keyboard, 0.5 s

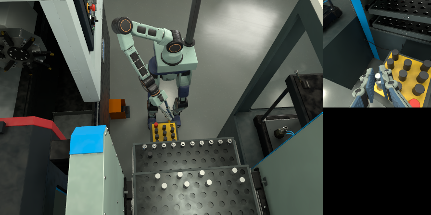R 115 1557 757, 52 70 -50, -69 0 -72, 13. Base. Camera 1723, 3 88 47, 100 -4 0

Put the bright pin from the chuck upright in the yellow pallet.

> d14 f43 w2 q1 x13
